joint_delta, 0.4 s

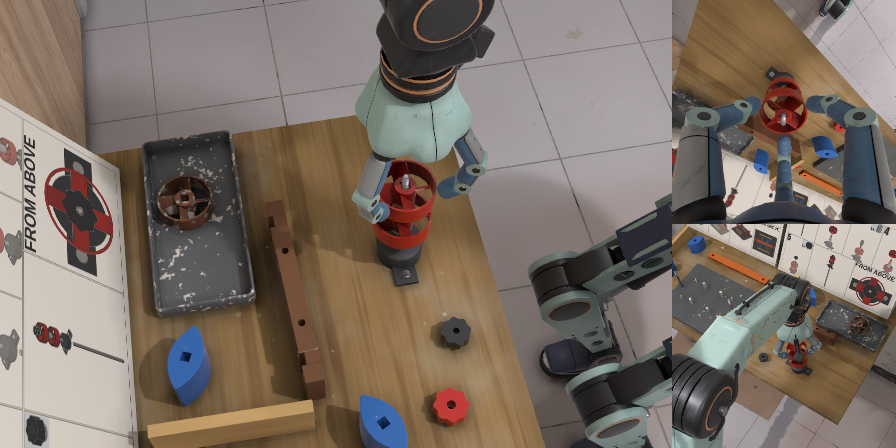R joints -4 8 103 -1 59 -92, 433 32 995, 0 0 -100, -13 99 0, 59, tips 0 -38 146, 33 18 146, -32 19 146. Torso joints 206. Base. Camera 590 464 1684, -10 -50 -86, -97 22 -1

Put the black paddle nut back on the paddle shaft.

R484483475499546597509t500495500i504503500m496503500
